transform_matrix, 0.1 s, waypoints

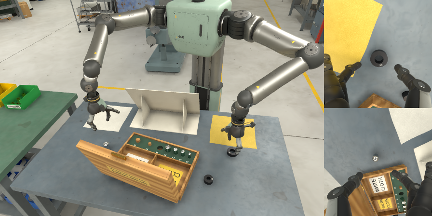R 659 -234 192, -1 0 -100, -100 4 1, 68, tips 0 -45 145, 23 103 129, 0 40 146, -23 103 129. L 346 365 63, 0 0 -100, 75 66 0, 78, tips 0 49 144, 23 -103 129, 0 -47 147, -23 -103 129. Base. Camera 1169 538 919, -64 -47 -61, -55 83 -7
right matrix: -0.044 -0.999 -0.007 0.659 -0.999 0.044 -0.001 -0.234 0.002 0.007 -1.000 0.192; gripper: 0.068; thumb: 0.000 -0.045 0.145; index: 0.023 0.103 0.129; middle: 0.000 0.040 0.146; ring: -0.023 0.103 0.129
left matrix: -0.659 0.752 -0.003 0.346 0.752 0.659 0.000 0.365 0.002 -0.003 -1.000 0.063; gripper: 0.078; thumb: 0.000 0.049 0.144; index: 0.023 -0.103 0.129; middle: 0.000 -0.047 0.147; ring: -0.023 -0.103 0.129
base: 0.000 0.000 0.000

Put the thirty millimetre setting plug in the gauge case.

right matrix: 0.124 -0.992 0.003 0.669 -0.992 -0.124 -0.005 -0.233 0.005 -0.002 -1.000 0.135; gripper: 0.059; thumb: 0.000 -0.040 0.145; index: 0.023 0.102 0.129; middle: 0.000 0.037 0.146; ring: -0.023 0.102 0.129
left matrix: -0.659 0.752 -0.003 0.346 0.752 0.659 -0.001 0.365 0.002 -0.003 -1.000 0.063; gripper: 0.079; index: 0.023 -0.104 0.129; middle: 0.000 -0.048 0.147
